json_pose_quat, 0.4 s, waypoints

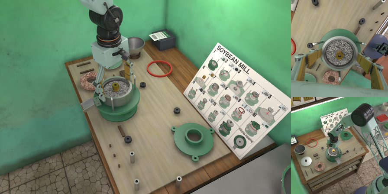R 668 252 137, 0 0 -100, -93 -37 0, 143. Base. Camera 463 -462 835, 31 62 -72, 90 -44 0
{"arm": {"position": [0.668, 0.252, 0.137], "rotation": [0.000, 0.829, -0.560, 0.002], "gripper": 0.143}, "base": [0.000, 0.000, 0.000]}

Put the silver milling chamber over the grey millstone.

{"arm": {"position": [0.668, 0.252, 0.133], "rotation": [0.001, 0.825, -0.565, 0.002], "gripper": 0.130}, "base": [0.000, -0.001, 0.000]}
